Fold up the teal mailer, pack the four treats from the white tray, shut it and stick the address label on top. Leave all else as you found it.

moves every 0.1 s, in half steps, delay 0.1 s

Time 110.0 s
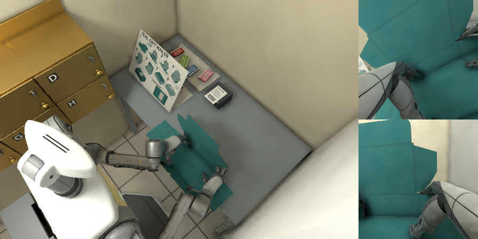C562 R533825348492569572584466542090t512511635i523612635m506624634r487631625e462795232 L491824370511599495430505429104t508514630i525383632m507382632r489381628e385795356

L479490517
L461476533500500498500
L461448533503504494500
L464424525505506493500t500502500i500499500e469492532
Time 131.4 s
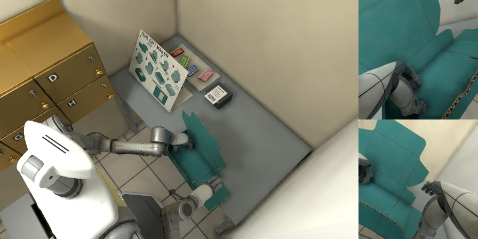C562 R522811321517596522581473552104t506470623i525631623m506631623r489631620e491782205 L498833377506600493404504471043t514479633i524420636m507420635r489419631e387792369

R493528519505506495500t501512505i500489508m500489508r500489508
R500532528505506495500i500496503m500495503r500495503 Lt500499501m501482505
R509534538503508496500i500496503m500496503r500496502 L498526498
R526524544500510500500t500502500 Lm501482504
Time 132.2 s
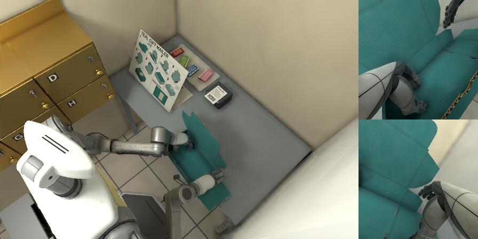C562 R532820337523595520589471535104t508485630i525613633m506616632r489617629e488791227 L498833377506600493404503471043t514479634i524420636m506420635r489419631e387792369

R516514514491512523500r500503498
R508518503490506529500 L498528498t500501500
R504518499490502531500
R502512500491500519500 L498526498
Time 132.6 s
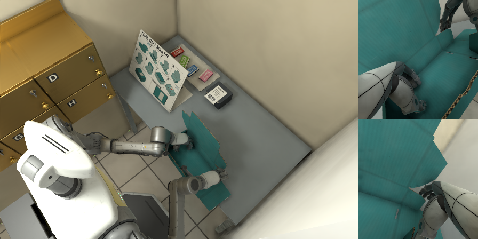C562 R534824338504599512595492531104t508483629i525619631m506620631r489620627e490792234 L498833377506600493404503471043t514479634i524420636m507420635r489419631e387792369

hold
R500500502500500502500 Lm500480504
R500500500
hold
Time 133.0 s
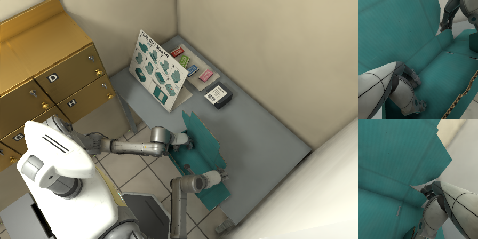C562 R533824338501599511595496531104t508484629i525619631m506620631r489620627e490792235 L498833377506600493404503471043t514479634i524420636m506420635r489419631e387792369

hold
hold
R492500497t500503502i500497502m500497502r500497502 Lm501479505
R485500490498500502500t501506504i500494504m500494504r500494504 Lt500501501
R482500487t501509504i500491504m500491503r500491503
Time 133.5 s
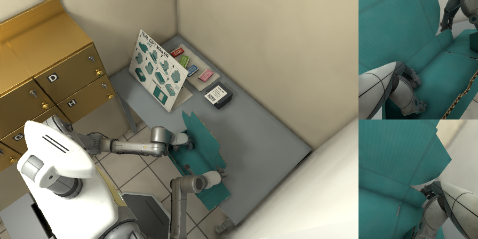C562 R532824337501599511595496531104t508485630i525619632m506618633r489618629e489792234 L498833377506600493404503471043t514479634i524420636m506420635r489419631e387792369

R482500487498502502500t501505502i500500499m500494502r500494502 Lm501479504
R482502487497502504500t501505501m500495501r500496501e493500489 Lt500502500
R479502491499498504500r500497500 Lm501479504
R475502509500490502500t500501500m500498500
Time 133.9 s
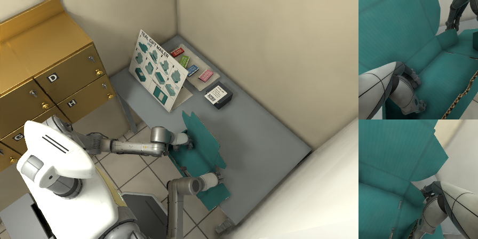C562 R528824334499600510595498531104t509493634i525619631m506610635r489610631e487792231 L498833377506600493404503471043t514479634i524420636m506420635r489419631e387792369

R468502526498482502500i499500500 Lm501478504
R469500538498480502500t500507501i500497501m500499500r500501500
R472500545500482502500t500522502i501489503m500495500
R473500549502488502500t501534501i501483504m500491500
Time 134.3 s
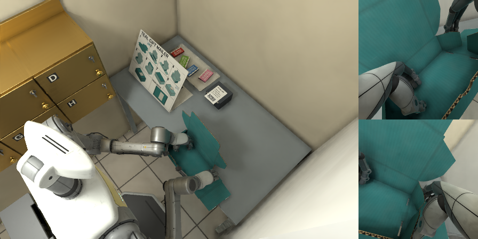C562 R521824339497600508591499542099t510497634i523617631m506608635r489609631e488793234 L498833377506600493404504471043t514479634i524420636m506420635r489419631e387792369

R475500553502492502500t500530499i501483504m500490500r500499500e505504539
R474500555502496500500t498511499i501485505m500496500e502504543
R477500551504498503500t496491500i501494502m500502500 Lt500502501m501478504
R486502530t495482501i501501500m500505500 Lm501477504
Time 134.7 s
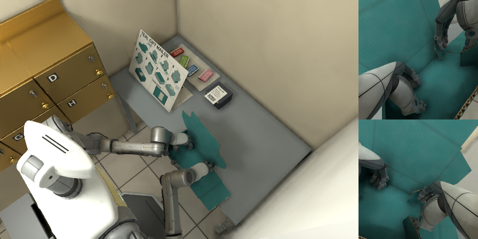C562 R515824350495599510588499547054t515527635i524596638m506599635r489609631e488793243 L498833377506600493404504471043t514479634i524420636m506420635r489419631e387792369

R496502512t496481500i501506499m500506500
R502500502t497485499i500507499
Rt497489499i500506499m501504500
Rt498492499m501504500 Lt499503500
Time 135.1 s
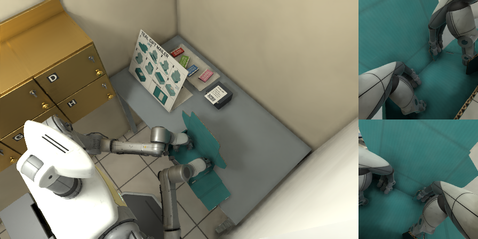C562 R514824353494599511588500547081t511505636i524602636m506603636r489609631e488794245 L498833377506600492404503471042t514478634i524420636m507420635r489419631e387792369

Rt499494499i500503500
Rt499495499 Lt499504500
Ri500501500
Rt499496499
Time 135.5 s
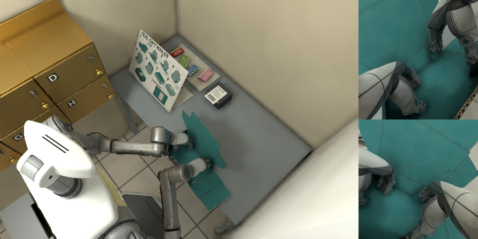C562 R514824353494599511588500547090t510499635i524606636m507605636r489609631e488794245 L498833377506600493405504471043t514479634i524420636m507420635r489419631e387792369

Ri500501499m500502499
R502500498 Lm501477504
R504500499
Rm500502500
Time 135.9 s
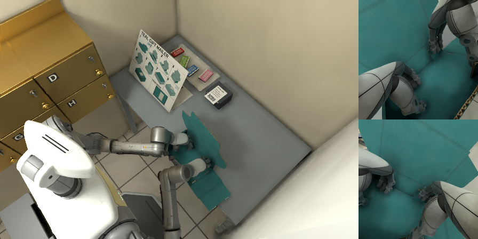C562 R514824352494599511588500547093t510497634i525607635m507606635r489609631e488794244 L498833377506600493405504471043t514479634i524420636m507420635r489419631e387792368

hold
Rt500498500 Lm501476504
hold
R511496491498500498500t500497499i500501500m500503500r500501500 Lt499504501
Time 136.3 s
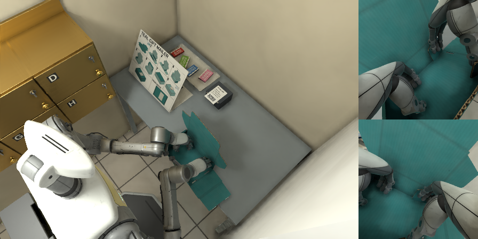C562 R514824352494599511588500547094t510496634i525607635m507606635r489609631e488794244 L498833377506600493405504471043t514479634i524420636m507420635r489419631e387792368

R528486476497500495500t499494498i500505499m500506499r500505499
R533466466499498494500t499490496i500509497m500510497r500509498
R522436469501492492500t499490496i500509497m500510497r500509497
R510424459504490488500t499492497i500508497m500508498r500505498e524490461
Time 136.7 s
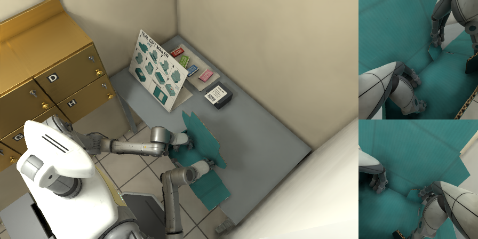C562 R519818347498599510587496548104t509489632i524613634m507614634r489616630e492792239 L498833377506600493404503471043t514479634i524420636m507419635r489419631e387792369

R496436439506492487500t499494498m500503499e513488437
R487458419504494486500t500498499i500501499e492486412
R478484408504496488500t500501500i500499500e476480396
R475508406503496490500
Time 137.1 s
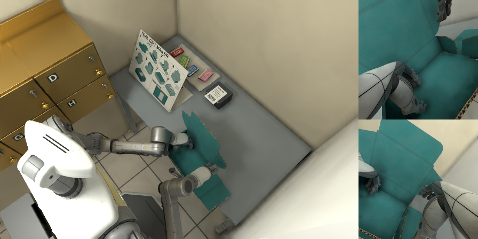C562 R518805332508599514584486553104t508483629i525619631m507619632r489619628e491789221 L498833377506600493404503471044t514479634i524420636m507418635r489419631e387792369

R477526406501496490500 Lt499504500m500478503
R477538406502494488500
R476546408502494488500e452442382 Lm500479504
R477556414503496490500e452440396
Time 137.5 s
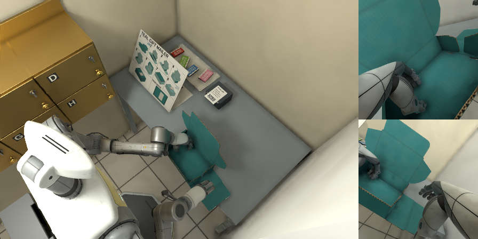C562 R513811312516597516580477556104t508485630i525618631m507619632r489619628e481779195 L498833377506600493404504471044t514479634i524420636m506418635r489419631e387792369

R483568421503498490500e445446416 Lm501480504
R488576428502498488500e442456436
R489580432504498486500e442464452 Lm501481504
R491586446506500487500e445482474 L496528499
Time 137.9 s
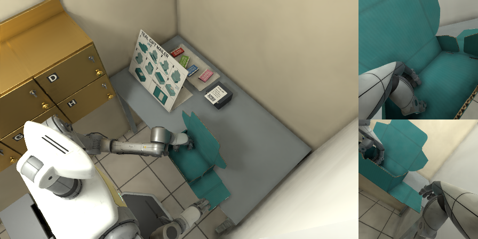C562 R510825295525595519576469556104t508485630i525618631m507619632r489619628e469769180 L498833377506600493404504471044t514479634i524420636m506418635r489419631e387792369

R494592469506502487500e453508504
R501588492508502487500e475524523 Lm501482504
R513572508508502489500e504528531 L498528500
R530554520507500493500 Lt499505501m501483504
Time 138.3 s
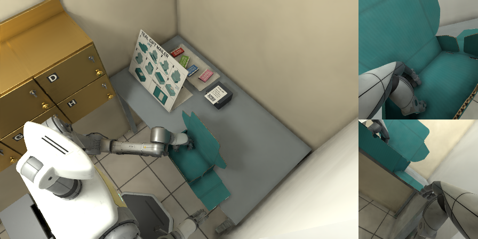C562 R509844289535591524573458554104t508485630i525618631m507619632r489619628e463773183 L498833377506600493404504471044t514479634i524420636m506417635r489419631e387793369

R544536530507498495500
R541506528505496497500 Lm501484504
R524466517502496498500
R508436513
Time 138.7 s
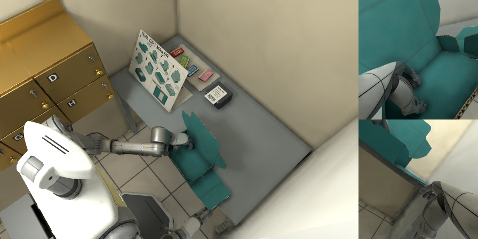C562 R517849294539588528570452553104t508485630i525618631m507618632r489619628e469775187 L499833377506600493405504471044t514479634i524420636m506418635r489419631e387792369

R498424516500498500500 Lm501484505
R493422523
R489426533500498498500m500501500e490500499
R486430541e497506510 Lm501485504
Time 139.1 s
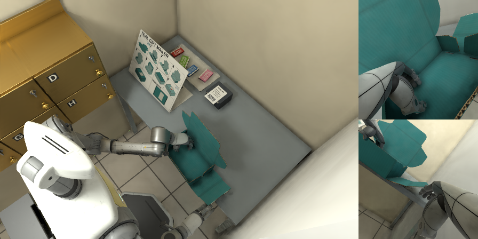C562 R516832298538588529569452554104t508485630i524617632m507618632r489619628e466774185 L499833377506600493405504470044t514479634i524420636m506418636r489419631e387793369

R485434548500498500500
R482440556
R481448562500498500500i501502500
R485464550
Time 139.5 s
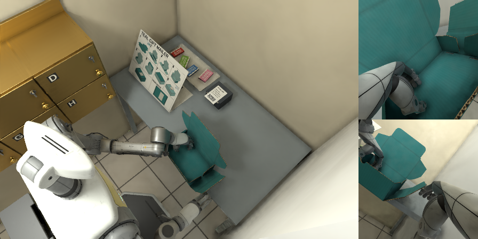C562 R512818308538588530569452554104t508485630i524617632m507619632r489619628e465778191 L499833377506600493405504470044t514479634i524420636m506418636r489419631e387792368

R493484525
Lm502486504
Lt499503501
hold
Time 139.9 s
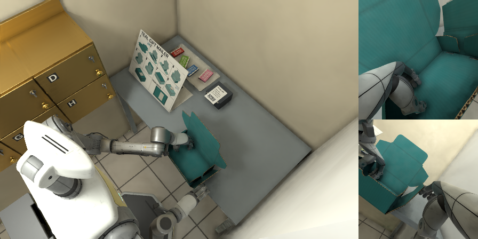C562 R510815313538587530568451555104t508485630i525619632m507619632r489619628e465780193 L499833377506600493405504470044t514480634i524420636m506419636r489419631e387792368

R502500502 Lt499503500
R505500507i500499499
R520498529500508500500e507524535 Lm501487504
R533496553500516498500e504544571
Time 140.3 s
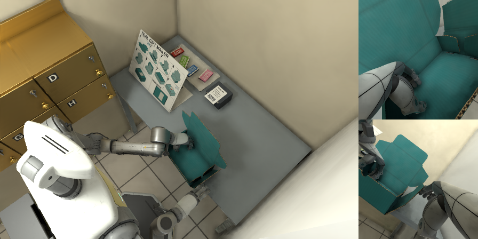C562 R512814315539587530570451553104t508485630i525617631m506619632r489619628e465782196 L499833377507600493405504470044t514479634i524420636m507418636r489419631e387792368

R523496568500516498500e497546584
R503494569500512498500i501501500e489538581
R489496567500510498500e483532578
R481498564500508500500
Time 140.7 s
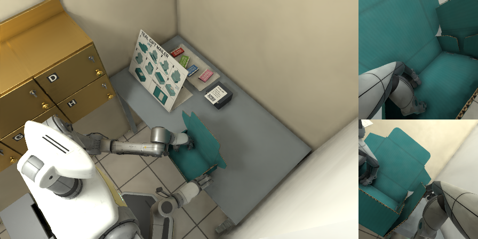C562 R514813329543586526574450545104t508485630i525618631m506619632r489619628e463791214 L499833377507600493405504470045t514480634i524420636m506419636r489419631e387792368

R482500560497506504500 Lt500502500m501487503
R489500553495506505500 Lt500501500
R498504542495500509500
R505508535492492515500e540508534
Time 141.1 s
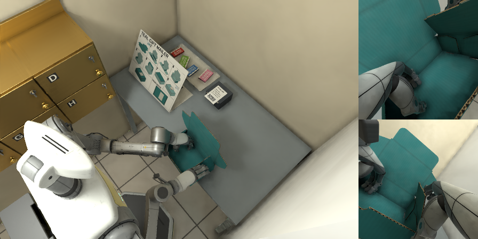C562 R512813340540589523577454543104t508485630i524618631m506619632r489619628e460795228 L499833377506600493405504470045t514480634i524420636m506418635r489419631e387792368

R499514538487488522500i502500501e564506535
R492520545484486528500e568504546 Lt500502501m501489504
R492524543483488532500i503499501e564502551
R493526533481492534500t500502501e548500549
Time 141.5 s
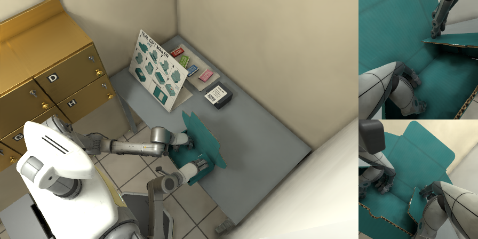C562 R509818348521597516580474554104t508482629i525619632m506619632r489619628e473796237 L499833377506600493405504470044t514479634i524420636m506418635r489419631e387792369

R497526524481494534500t500503501m500499500e549498543 Lm501489504
R498526518483494532500i499500500e558494534 Lm501490504
R498526512480494532500t501504502e551494537
R501524508474496527500r499496502e546492545
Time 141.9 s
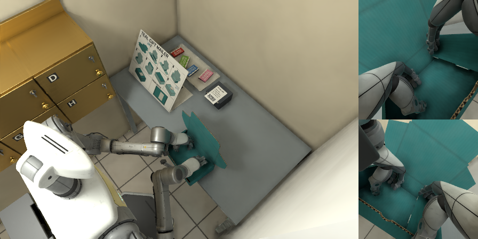C562 R507823351498600503580500559104t508482629i526618632m506618632r490622627e484795245 L499833377506600493405504470044t514479634i524420636m506418635r489419631e387793369

R509520495470496514500t501505502r499495502e539490538 Lt500501501
R517514482471498504500t501507502r498495502e531492524 Lm501490504
R514510484482500500500e516496512 Lm501490504
R512506489t501506502 Lm501491504
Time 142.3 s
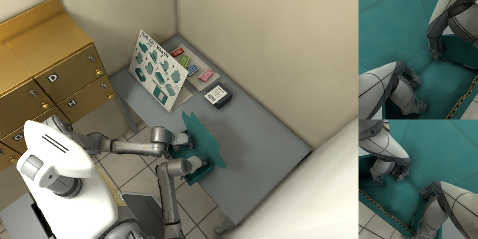C562 R508826349493599485579515560104t508484629i525618632m506618632r490620628e490793252 L499833377506600492405504470044t514479635i524420636m507418635r489419631e387793369

Rr497496501 Lt500501500
Rt501505502 L496526499
hold
hold
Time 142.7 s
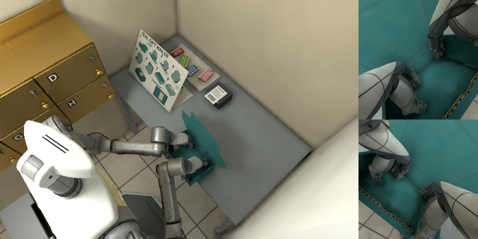C562 R508826349493598484579515560104t508485630i525618632m506618632r489618628e490793252 L499833378506600492405504470044t514480634i524420636m507419636r489419631e387793369

R495514495499504508500 L494526497
R487522492498508514500r498499501 Lm501491504
R492520487497506510500
R504514482t500502501 Lm501491503
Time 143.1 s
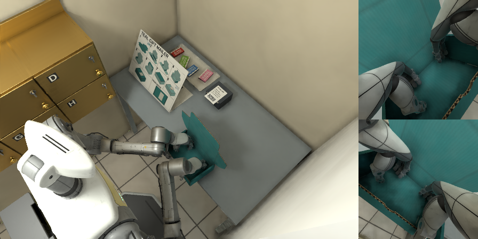C562 R506828348487598483579521557104t509487631i525618632m506618632r488618629e488794252 L499833377506600493405504470044t514480634i524420636m507419636r489419631e387793368

R511510479496500497500t500500501r498499500 Lt500499500
R515508478t500499500
R517506476496500497500r495499501 Lm501492503
R517506476494500497500
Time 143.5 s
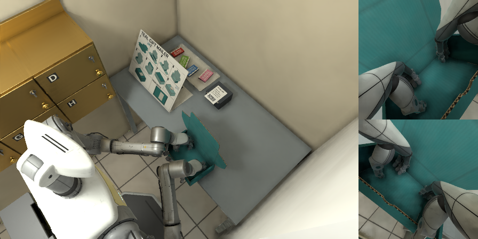C562 R507829345489598481578520559104t508486631i525618632m507618632r494619628e489794249 L498833377507599492405504470044t514479634i524420636m507418635r489419631e387793368

R517504476494502497500 Lm500493503
R517502478494504499500t500500499
R515498480494506499500t500499499r491498501 Lt500501500m499494503
R515494482494508497500r490498501 Lm499495503
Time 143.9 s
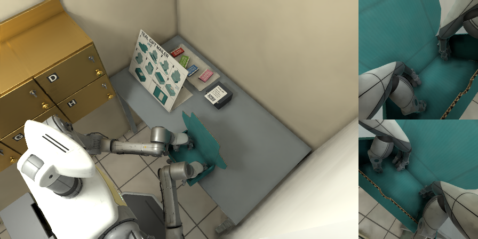C562 R509829342491597478577521560104t508486630i525618632m508619632r494620628e491793247 L499833377507599492404504471044t514478634i524420636m508417635r489419631e387793368

R514492484497510495500t500498500r490497501
R514490484497512495500r489497501
R512490487r489498501 L490526503t500502501m498496504
Rr488498501 Lm498497504
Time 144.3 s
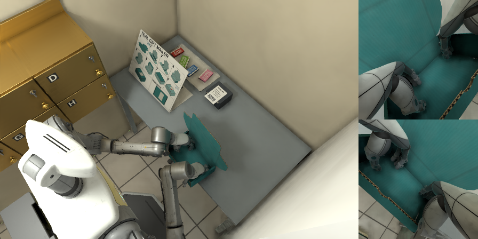C562 R510828340491596475578522559104t508484630i525618632m507618632r493618628e491793247 L499833377507599492404505471043t514477634i524420636m508416636r489419631e387793368

Lt499504501m497498503
Rr487498500 Lt499504500m497499503
R509492491501508496500t500503501i500496502m500499501r491497502
R509482493490508503500t501506503i500493503m500495503r495495503 Lt499505500m496500502
R507472495478506511500r496495503 Lm496500502
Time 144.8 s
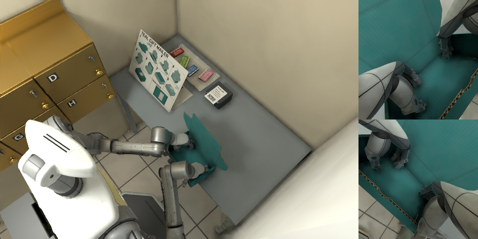C562 R510828340490596473577524559104t508486631i525616633m507618633r493618629e492793250 L500833377508599492404505472044t514478634i524420636m508417636r489419631e387793368

R510468497476502515500m500494502r496494502e525490552 L489528505m496501502
R514472500477498517500t500504501m499498500e544482544 Lm497501502
R522472501481492518500t500515503i499493502m499495501e558474536 Lm498501502
R528476502483488518500t500522504i499488503m499493501e550476531
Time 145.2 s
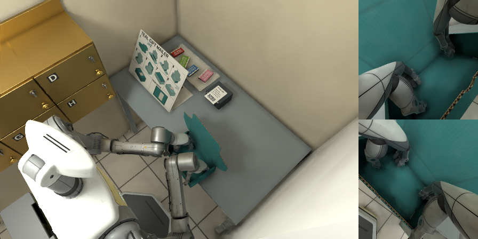C562 R510822339479588457570544556103t509492634i525611635m507613635r494615630e500789259 L500833377508599492404505472044t514479634i524420636m505418636r489419631e387792368

R522482501490492511500t500518503m499493501e530486520 Lm499501502
Rt498488498i500506499m499502500
Rr494499500
Lm500502502
